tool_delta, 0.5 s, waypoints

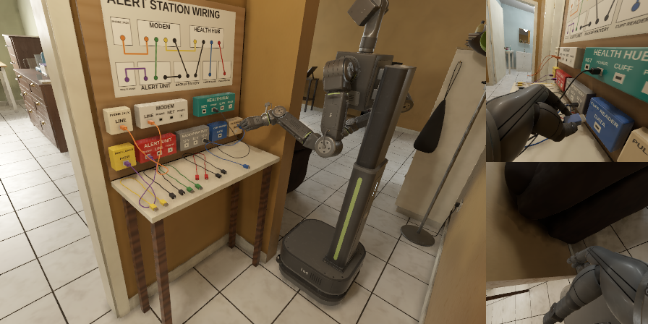R 589 568 1505, -62 33 -72, -38 68 63, 81, tips 13 -10 103, 18 89 104, 3 89 105, -11 90 102, -24 88 86. L 18 402 1235, -65 58 48, 68 18 71, 3, tips 13 -29 104, 13 -52 105, 6 -38 53, -8 -36 47, -19 -35 43. Base. Camera 1386, 3 44 90, 100 -7 0

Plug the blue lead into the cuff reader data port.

R500500500 L476487594491470483497t502482493i503518493m500500501r500500500l500500500
